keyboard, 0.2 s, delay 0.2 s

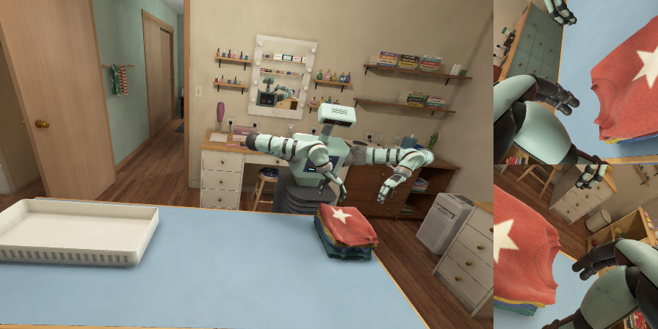R 409 461 801, -3 100 -8, 92 -1 -38, 66, tips 13 0 105, 18 79 105, 3 78 105. L 662 461 825, 3 100 -7, 84 1 55, 67, tips 13 1 105, 18 -79 106, 3 -79 106. Base. Camera 1514, 5 41 91, 99 -11 0

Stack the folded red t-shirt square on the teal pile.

R> a7 r20 w15 i3 e6 j1 z12 thumb 0 -2 0 index 0 3 0 middle 0 3 0 L> d3 r20 w15 i3 q6 l1 z11 thumb 0 2 0 index 0 -2 0 middle 0 -2 0
